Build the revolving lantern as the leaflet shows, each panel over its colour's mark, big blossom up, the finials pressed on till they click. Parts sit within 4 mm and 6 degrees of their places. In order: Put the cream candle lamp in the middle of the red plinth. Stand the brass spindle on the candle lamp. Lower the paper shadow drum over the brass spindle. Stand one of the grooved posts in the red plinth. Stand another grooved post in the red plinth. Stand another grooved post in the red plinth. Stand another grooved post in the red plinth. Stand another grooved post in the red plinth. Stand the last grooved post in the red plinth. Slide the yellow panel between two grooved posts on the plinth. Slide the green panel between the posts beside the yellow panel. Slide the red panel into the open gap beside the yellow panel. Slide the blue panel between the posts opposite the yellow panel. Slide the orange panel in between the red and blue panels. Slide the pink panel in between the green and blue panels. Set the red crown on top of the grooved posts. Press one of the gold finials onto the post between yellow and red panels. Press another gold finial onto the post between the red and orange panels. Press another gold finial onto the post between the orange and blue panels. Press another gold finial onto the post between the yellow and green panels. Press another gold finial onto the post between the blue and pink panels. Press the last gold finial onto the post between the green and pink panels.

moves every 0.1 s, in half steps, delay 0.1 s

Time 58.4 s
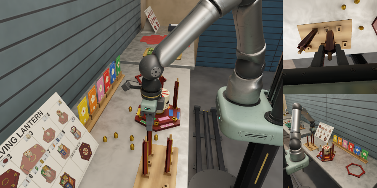C531 R513623406502600497526502596026e581513430

R554488607500522500500
R560490610501524499500
R561492609501526499500
R561496609501526499500
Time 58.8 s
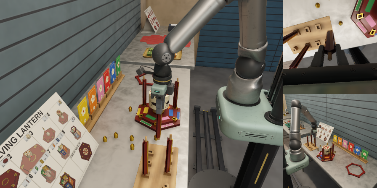C531 R524621428502600497541502591026e590504443

R558502612500526500500
R553508614500524500500
R547510608501520499500
R541514595501518499500
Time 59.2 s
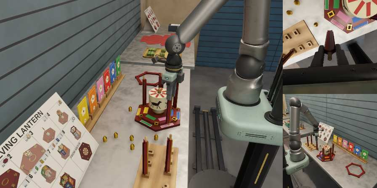C531 R537621453501600496558503582026e600499456

R531514569501512499500
R521512543501506499500
R510508520
R502504509500502500500
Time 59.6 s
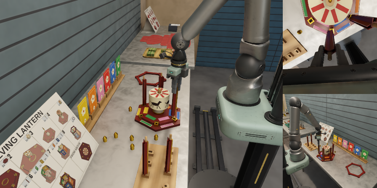C531 R544624468501600497565502576026e602498461

hold
hold
R502506496
R504512496
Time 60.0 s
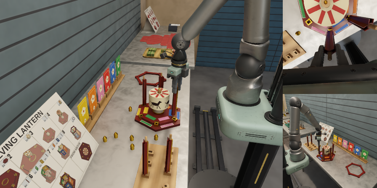C531 R545624469501600497566502575026e602498461

R503516497
R500516500
R500520500
R500522500
